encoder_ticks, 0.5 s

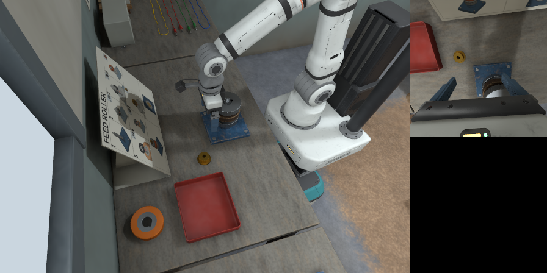R joints 4 6 117 1 57 5, 473 -26 151, 0 1 -100, -16 -99 -1, 106. Torso joints 430. Base. Camera 709 458 806, -24 -52 -82, -91 40 1
2092,2119,3374,2054,2697,2103,106,430,0,0,2048

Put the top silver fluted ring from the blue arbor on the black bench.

2177,1979,3471,2050,2743,2020,110,430,0,0,2048
